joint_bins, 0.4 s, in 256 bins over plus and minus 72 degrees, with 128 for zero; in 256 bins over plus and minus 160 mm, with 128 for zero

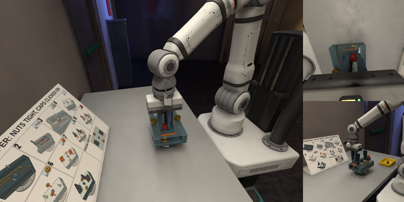R joints -19 -1 125 0 57 109, 399 117 135, 0 0 -100, 100 0 0, 18. Torso joints 380. Base. Camera 481 508 474, -9 -86 -51, -99 14 -6

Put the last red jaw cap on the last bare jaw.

128 127 127 128 130 128 0 128 128 128 128
